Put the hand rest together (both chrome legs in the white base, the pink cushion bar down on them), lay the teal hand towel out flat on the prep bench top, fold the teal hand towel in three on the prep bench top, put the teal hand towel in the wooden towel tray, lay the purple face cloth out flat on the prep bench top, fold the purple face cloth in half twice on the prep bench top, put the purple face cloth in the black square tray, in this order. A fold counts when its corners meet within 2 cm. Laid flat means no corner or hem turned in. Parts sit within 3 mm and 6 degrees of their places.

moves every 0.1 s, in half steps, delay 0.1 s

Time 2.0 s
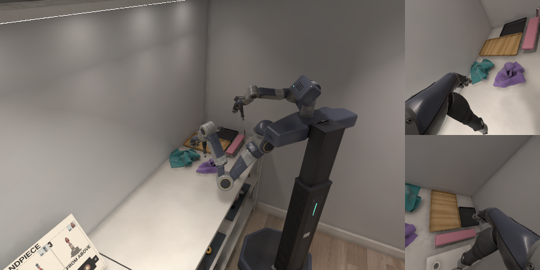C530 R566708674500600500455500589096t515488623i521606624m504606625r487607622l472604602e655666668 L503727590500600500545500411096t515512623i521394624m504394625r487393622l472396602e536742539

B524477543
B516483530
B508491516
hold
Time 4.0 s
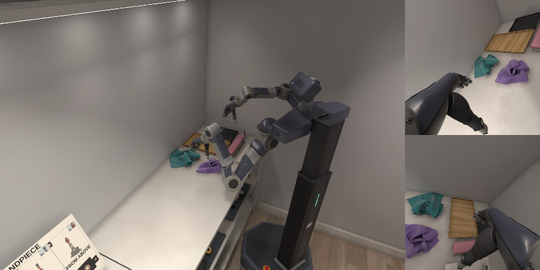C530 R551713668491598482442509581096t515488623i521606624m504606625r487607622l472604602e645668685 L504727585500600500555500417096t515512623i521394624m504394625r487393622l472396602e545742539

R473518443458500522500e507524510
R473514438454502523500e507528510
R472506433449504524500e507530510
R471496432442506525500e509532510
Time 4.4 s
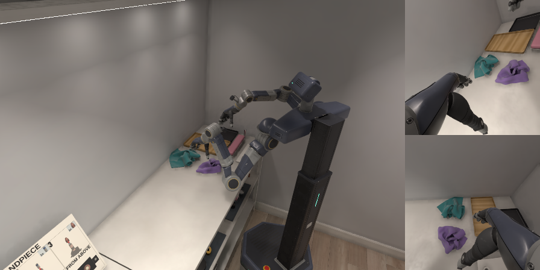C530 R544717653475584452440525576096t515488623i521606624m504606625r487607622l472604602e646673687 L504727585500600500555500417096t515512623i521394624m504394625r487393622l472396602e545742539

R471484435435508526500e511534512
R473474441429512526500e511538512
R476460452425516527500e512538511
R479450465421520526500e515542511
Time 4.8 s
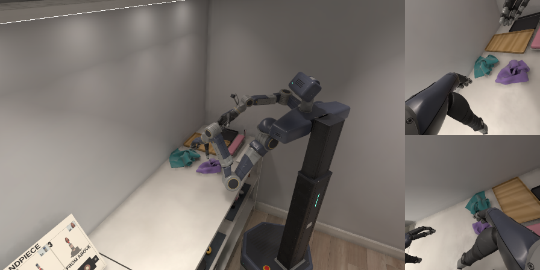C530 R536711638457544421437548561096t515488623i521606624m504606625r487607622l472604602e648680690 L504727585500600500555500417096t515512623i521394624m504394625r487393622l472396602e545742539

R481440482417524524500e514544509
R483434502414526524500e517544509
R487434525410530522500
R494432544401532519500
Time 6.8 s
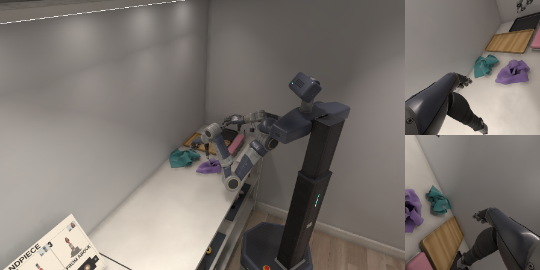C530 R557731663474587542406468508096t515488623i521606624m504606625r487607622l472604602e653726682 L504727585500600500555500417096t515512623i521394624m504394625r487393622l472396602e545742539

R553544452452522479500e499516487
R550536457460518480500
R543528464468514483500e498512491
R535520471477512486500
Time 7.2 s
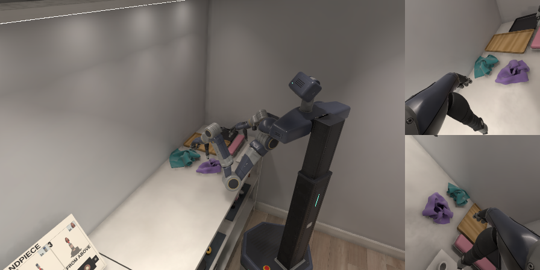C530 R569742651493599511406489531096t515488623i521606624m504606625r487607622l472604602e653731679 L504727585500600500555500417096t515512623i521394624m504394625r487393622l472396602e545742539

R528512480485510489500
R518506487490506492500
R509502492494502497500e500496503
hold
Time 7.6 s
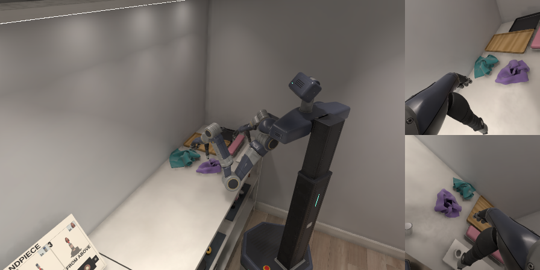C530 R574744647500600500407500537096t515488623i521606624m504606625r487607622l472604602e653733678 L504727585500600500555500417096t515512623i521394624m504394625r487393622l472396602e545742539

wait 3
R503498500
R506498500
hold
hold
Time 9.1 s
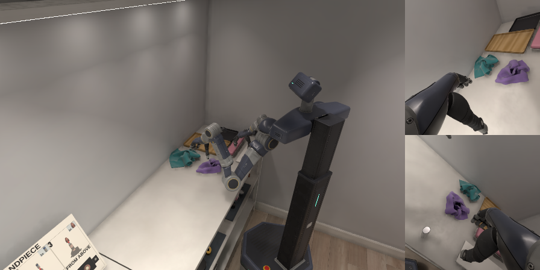C530 R572748632500600500407500537072t515504624i521590626m504591625r488589622l473592608e646733673 L504727585500600500555500417096t515512623i521394624m504394625r487393622l472396602e545742539

R493522423t500504500i500496500m500495500r500496500l500496501
R494532427i500497500m500495500e465502464
R492540434t500511499i500495500m500498500
R495548456t501528496i500487499m500494499
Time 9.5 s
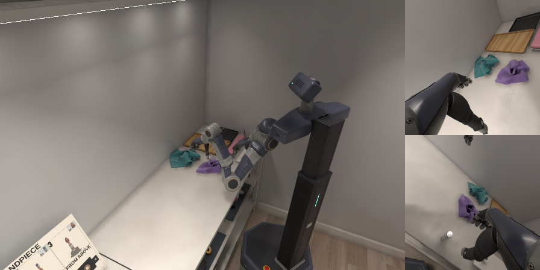C530 R569754615500600501407500537061t515509625i521585626m504586625r488585622l473587609e637734665 L504727585500600500555500417096t515512623i521394624m504394625r487393622l472396602e545742539

R498552477t500498500i500500499m500499500
R501542489i500504500
R502528493
R502512496
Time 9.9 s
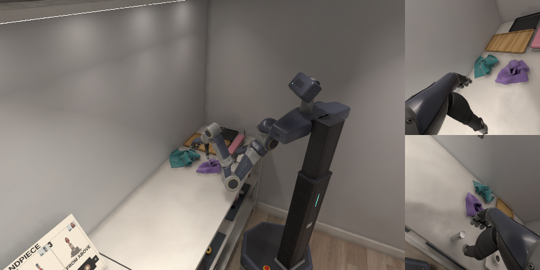C530 R568764610500600500407500537056t515513624i521583625m504584625r488585622l473587609e637738661 L504727585500600500555500417096t515512623i521394624m504394625r487393622l472396602e545742539

hold
R504500499
hold
R503498500
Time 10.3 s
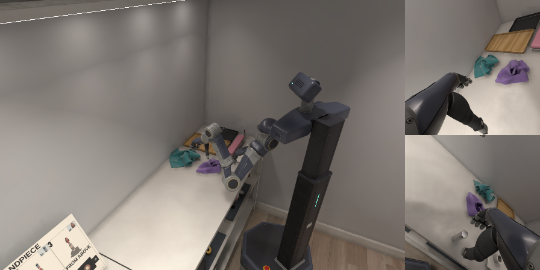C530 R569765610500600500407500537060t515509624i521584626m504585625r488585622l473587609e638739660 L504727585500600500555500417096t515512623i521394624m504394625r487393622l472396602e545742539

hold
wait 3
R499502501t500506500i500492500m500492500r500492500l500493500
R496508501i500490500m500490500r500490500l500490500
R496518501i500495500m500495500r500495500l500496500
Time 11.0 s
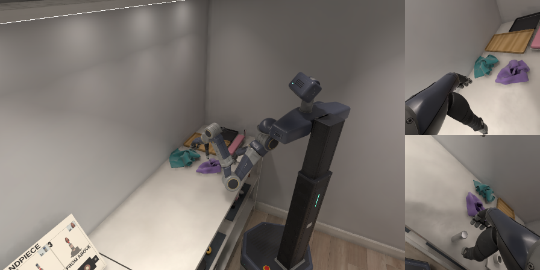C530 R568766610500600500407500537053t515512624i521580626m504581625r488581622l473582610e638739660 L504727585500600500555500417096t515512623i521394624m504394625r487393622l472396602e545742539

R494526503t500504500i500496500m500496500r500496500l500497500e504502502
R494534503t500504500
R499538501t500504500
R503536500t500508499i500495499m500497499
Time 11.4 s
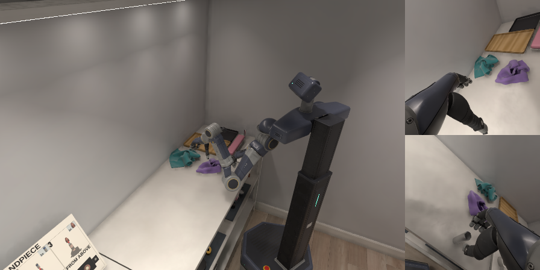C530 R566773611500600500407500537042t515517624i521574626m504575625r488575622l473577610e639740660 L504727585500600500555500417096t515512623i521394624m504394625r487393622l472396602e545742539

R503530500t500501500i500500499m500499500
R504522499i500501500
R504512499m500501500
R503504500t500499500m500501500
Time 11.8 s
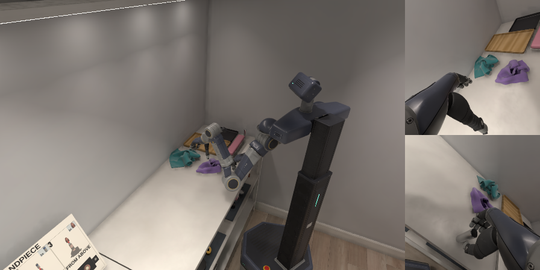C530 R566779611500600500407500537039t515520624i521574625m504574625r488575622l473577610e642742660 L504727585500600500555500417096t515512623i521394624m504394625r487393622l472396602e545742539

hold
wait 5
R504500499
hold
hold
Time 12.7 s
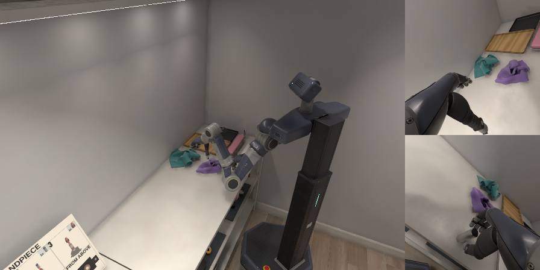C530 R567779611500600500407500537040t515519624i521574625m504574625r488575622l473577610e642743660 L504727585500600500555500417096t515512623i521394624m504394625r487393622l472396602e545742539

hold
R499498496t500504500i500498500m500499500r500496500l500496500
R496498496t501518496i500491498m500495499
Rt500505500i500497500m500499500
R501500499t501519495i500490498m500494499
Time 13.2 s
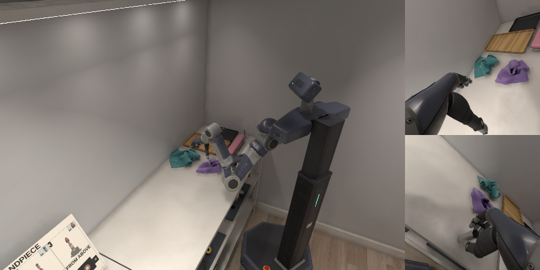C530 R566779610500600500407500537026t516529623i521569624m504572625r488571622l473574610e641743659 L504727585500600500555500417096t515512623i521394624m504394625r487393622l472396602e545742539

Rt499493502i500502501m500499501
hold
Rt500491502m500500501r500498500
R501498499t500497501m500495500r500495500l500491500
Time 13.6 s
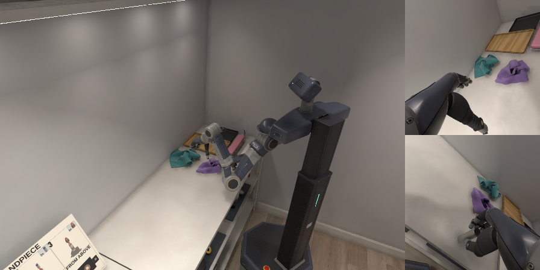C530 R566779610500600500407500537029t515526624i521570625m504570626r488571622l473573610e641743659 L504727585500600500555500417096t515512623i521394624m504394625r487393622l472396602e545742539

Rm500494500r500495500l500490500
Rm500494500r500495500l500495499
Rm500494500r500495500l500497499
Rt501514497i500494499m500497499l500499500
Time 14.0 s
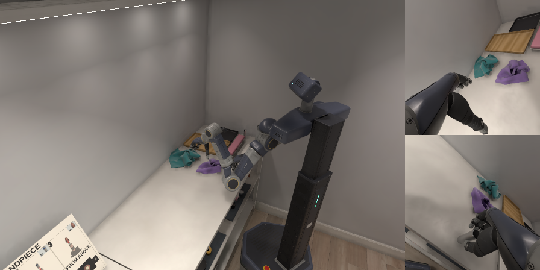C530 R566779610500600500407500537027t515525625i521570625m504564626r488565622l473565609e641743659 L504727585500600500555500417096t515512623i521394624m504394625r487393622l472396602e545742539

Rt500503500i500499500m500499500r500499500l500499500
Rt500505500i500496500m500499500r500498500l500499500
Rt499496501i500497501m500499500
Rt500498500i500496500
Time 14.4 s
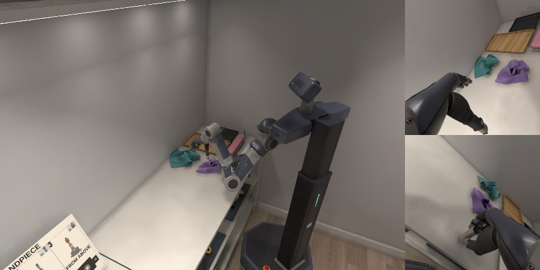C530 R566779610500600500407500537019t515530624i521567625m504561626r488562622l472563609e641743659 L504727585500600500555500417096t515512623i521394624m504394625r487393622l472396602e545742539

Ri500495500
Rt501514496i500494498m500496498
Rt503530489i499487495m500492497
Rt505541480i499480491m500489495r500497500l500496500
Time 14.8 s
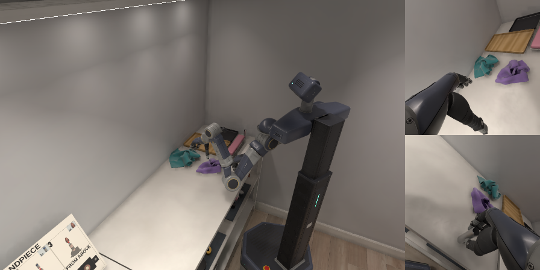C530 R566779610500600500407500537015t515531624i521563625m504559625r488561622l472563609e641743659 L504727585500600500555500417096t515512623i521394624m504394625r487393622l472396602e545742539

Rt505535483i499478491
Rt503525489i499479492m501492496r500497500
Rt501517494i499485496m501494498
Rt501514495i499487496m501496498
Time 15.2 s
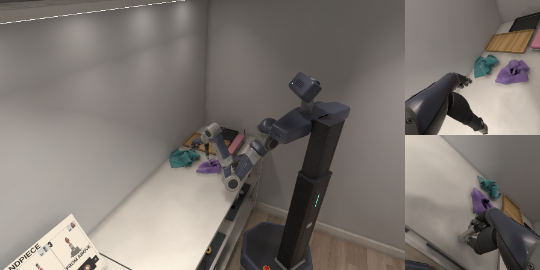C530 R566779610500600500407500537011t516536623i521566625m503558624r488558622l472559609e641743659 L504727585500600500555500417096t515512623i521394624m504394625r487393622l472396602e545742539

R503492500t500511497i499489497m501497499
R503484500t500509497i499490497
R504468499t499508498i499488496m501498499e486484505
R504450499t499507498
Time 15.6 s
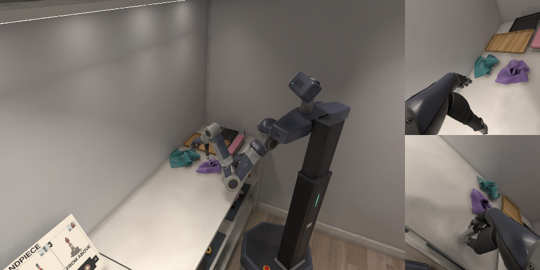C530 R566777610500600500407500537012t516534624i522565626m504558625r488557622l472559609e641742659 L504727585500600500555500417096t515512623i521394624m504394625r487393622l472396602e545742539

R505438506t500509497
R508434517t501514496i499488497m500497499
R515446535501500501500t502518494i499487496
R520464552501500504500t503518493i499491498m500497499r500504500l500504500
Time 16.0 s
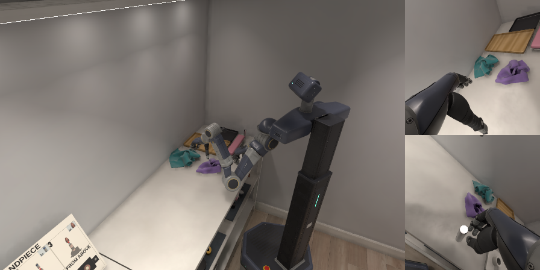C530 R567764613499600500407499537000t515541622i521556623m504556624r488557622l472559609e638738661 L504727585500600500555500417096t515512623i521394624m504394625r487393622l472396602e545742539

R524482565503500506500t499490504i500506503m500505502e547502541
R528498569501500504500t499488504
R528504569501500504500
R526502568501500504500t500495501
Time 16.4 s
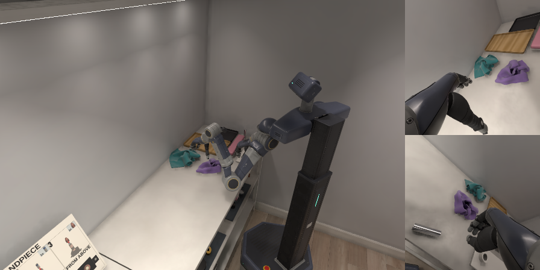C530 R572761627496600501407496537008t515536624i521560625m504560625r488561622l472563609e648739669 L504727585500600500555500417096t515512623i521394624m504394625r487393622l472396602e545742539

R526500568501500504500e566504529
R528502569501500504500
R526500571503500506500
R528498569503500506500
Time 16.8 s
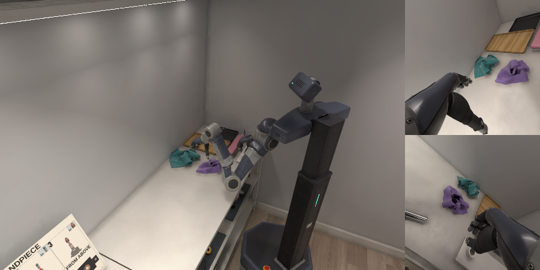C530 R577761643492600502408492537012t515534624i521560626m504561625r488561622l472563609e663741675 L504727585500600500555500417096t515512623i521394624m504394625r487393622l472396602e545742539

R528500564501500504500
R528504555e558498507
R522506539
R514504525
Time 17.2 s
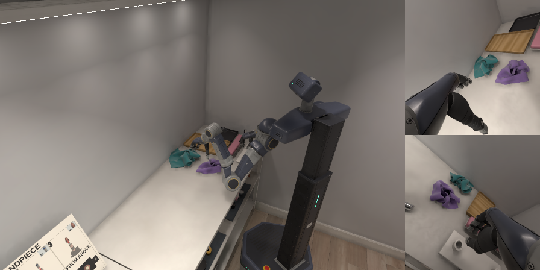C530 R583762656489599503408489537012t515533624i521560626m504561625r488561622l472563609e678741676 L504727585500600500555500417096t515512623i521394624m504394625r487393622l472396602e545742539

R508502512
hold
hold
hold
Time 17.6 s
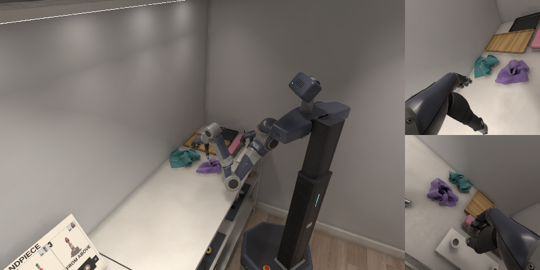C530 R584762658490599503408489537012t515533624i521560626m504561625r488561622l472563609e682741677 L504727585500600500555500417096t515512623i521394624m504394625r487393622l472396602e545742539

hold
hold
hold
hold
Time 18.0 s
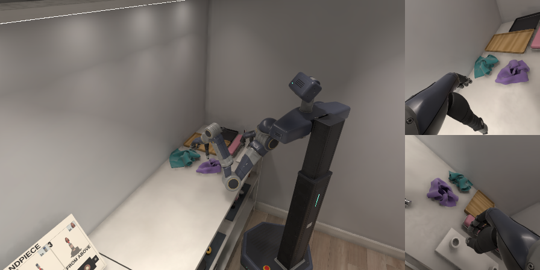C530 R584762658490599503408489537012t515533624i521560626m504561625r488561622l472563609e681741677 L504727585500600500555500417096t515512623i521394624m504394625r487393622l472396602e545742539

hold
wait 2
Rt500494501i501508502m500503501r500498499
Rt500480503i502523503m500516503r501488490l502494498
Rt500465501i502536500m501530502r502478471l507479485
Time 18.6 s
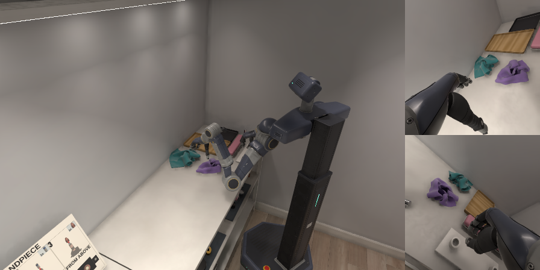C530 R584762658490599503408489537018t515530625i521565627m504562626r488560621l472563609e681741677 L504727585500600500555500417096t515512623i521394624m504394625r487393622l472396602e545742539

Rt500462498i502535497m502537500r502481456l508475467
Rt500473496i501523496m502530497r501493458l505483459
Rl500496470
Rr500501493l500501486
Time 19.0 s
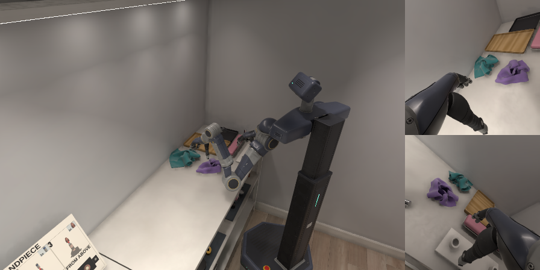C530 R584762658490599503408489537096t515491624i524604625m506602626r490539572l480537571e681741677 L504727585500600500555500417096t515512623i521394624m504394625r487393622l472396602e545742539

Rr500500498l500501495
R501500499t500508501i500495501m500495500r500500498l500501496
R498500491t500516501i500488501m500488500
R493500480500498500500i500487501m500488500
